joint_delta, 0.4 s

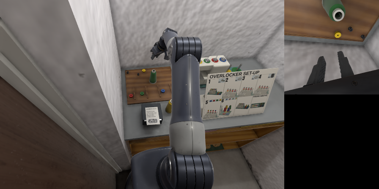R joints 8 68 40 21 54 -46, 774 -41 190, 37 23 -90, -47 88 3, 28. Torso joints 591. Base. Head -7 54. Camera 15 144 818, 58 -7 -81, -13 -99 0

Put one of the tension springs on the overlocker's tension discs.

R434562456536467459500 B500500500 E500500
